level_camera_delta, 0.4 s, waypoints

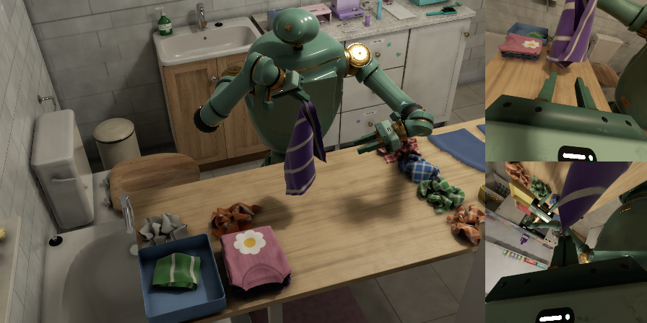R 135 819 1349, 66 69 28, -72 50 47, 2. L 317 1014 1343, -95 31 -9, -9 0 100, 36. Base. Camera 1243, -4 62 79, 100 7 0

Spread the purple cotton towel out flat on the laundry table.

R499500501499499500501 L499500500500500500500 B500500500
